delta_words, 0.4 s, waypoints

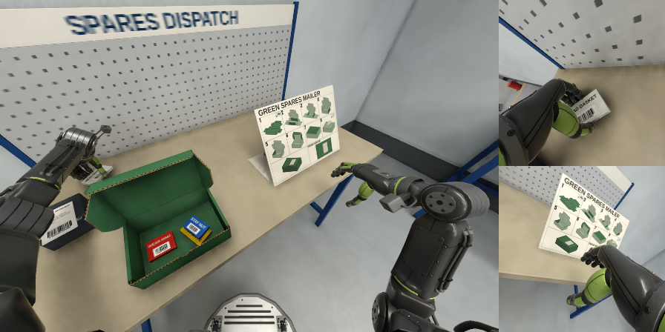R 284 405 307, -21 94 25, -21 -30 93, 79, tips 15 0 125, 21 94 125, 4 94 125, -13 95 122, -28 96 107. L -625 506 459, 0 100 0, 98 0 -19, 50, tips 16 -14 124, 21 -79 126, 4 -79 125, -12 -78 122, -27 -76 109. Base. Head 0 45. Camera 530, 0 71 70, 100 0 0

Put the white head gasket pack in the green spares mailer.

R right 0 open 1t500500500i500500500m500500500r500501500l500500500 L left 1 up 25 near 1 close 15t499470493i500519496m501510498r500504499l500503500 B500500500
